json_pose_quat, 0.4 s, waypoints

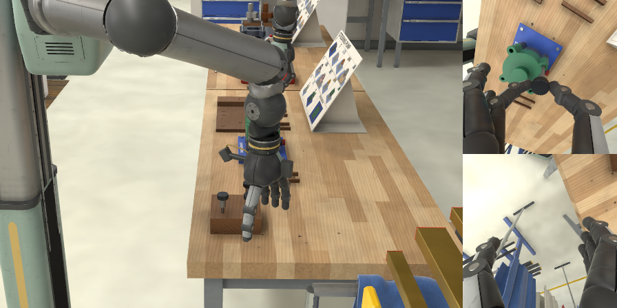R 476 -335 190, 1 2 -100, 43 90 3, 122, tips 0 -71 144, 23 69 147, 0 69 147, -23 69 147. L 548 450 203, -10 -4 -99, 92 39 -10, 22, tips 0 22 145, 23 -77 145, 0 -18 147, -23 -78 145. Base. Camera 415 -1407 806, 0 91 -41, 100 1 1
{"right": {"position": [0.476, -0.335, 0.190], "rotation": [0.002, 0.220, 0.975, 0.013], "gripper": 0.122, "thumb": [0.000, -0.071, 0.144], "index": [0.023, 0.069, 0.147], "middle": [0.000, 0.069, 0.147], "ring": [-0.023, 0.069, 0.147]}, "left": {"position": [0.548, 0.450, 0.203], "rotation": [0.029, -0.552, -0.832, 0.043], "gripper": 0.022, "thumb": [0.000, 0.022, 0.145], "index": [0.023, -0.077, 0.145], "middle": [0.000, -0.018, 0.147], "ring": [-0.023, -0.078, 0.145]}, "base": [0.000, 0.000, 0.000]}

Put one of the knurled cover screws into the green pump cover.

{"right": {"thumb": [0.000, -0.070, 0.145]}, "left": {"position": [0.548, 0.450, 0.194], "gripper": 0.007, "thumb": [0.000, 0.012, 0.142], "index": [0.023, -0.078, 0.145], "middle": [0.000, -0.005, 0.142]}}
